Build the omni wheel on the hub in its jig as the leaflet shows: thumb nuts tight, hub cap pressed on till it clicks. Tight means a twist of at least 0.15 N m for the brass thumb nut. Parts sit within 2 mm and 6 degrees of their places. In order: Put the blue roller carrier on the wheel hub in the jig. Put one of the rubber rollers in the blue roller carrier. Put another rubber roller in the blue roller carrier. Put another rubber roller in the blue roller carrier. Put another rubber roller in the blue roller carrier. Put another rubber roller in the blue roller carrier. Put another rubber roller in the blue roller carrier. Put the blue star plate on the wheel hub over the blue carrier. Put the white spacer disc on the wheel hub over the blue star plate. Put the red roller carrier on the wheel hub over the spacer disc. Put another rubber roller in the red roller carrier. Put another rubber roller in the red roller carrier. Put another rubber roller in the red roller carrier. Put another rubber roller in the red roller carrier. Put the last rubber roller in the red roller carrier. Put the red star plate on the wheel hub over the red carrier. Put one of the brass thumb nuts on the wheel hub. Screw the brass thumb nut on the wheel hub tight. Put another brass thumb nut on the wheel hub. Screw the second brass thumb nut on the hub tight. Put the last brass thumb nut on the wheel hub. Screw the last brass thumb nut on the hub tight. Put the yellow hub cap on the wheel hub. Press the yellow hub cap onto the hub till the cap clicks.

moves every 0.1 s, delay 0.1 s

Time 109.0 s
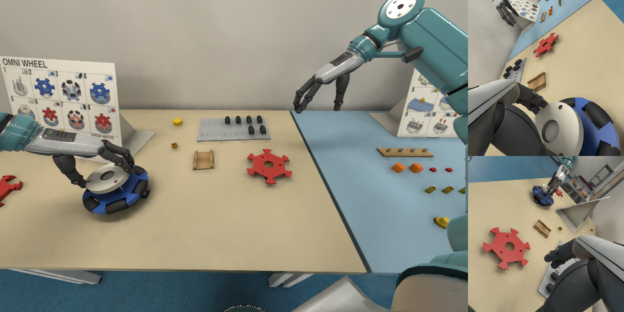C544 R559556358500600500400500494096t515490624i524604625m506604626e609537304 L421576310501600501412502452081t516499625i523403626m506404625e377524233 E477544

hold
hold
L500505500
L500510500
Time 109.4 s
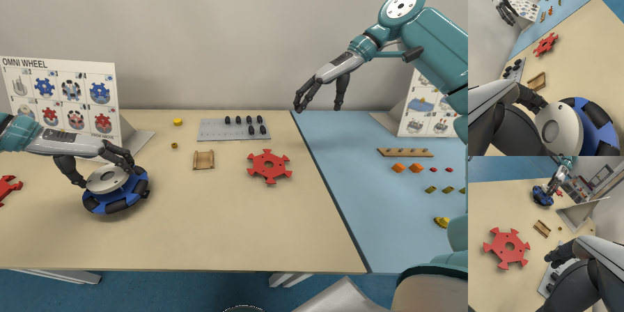C544 R559556358500600500400500494096t515490624i524604625m506604626e609537304 L421576310501600501412502452081t516499625i523403626m506404625e377524233 E477544

L500513500
L500512500
L500510500e501498501
L500508500e501495499
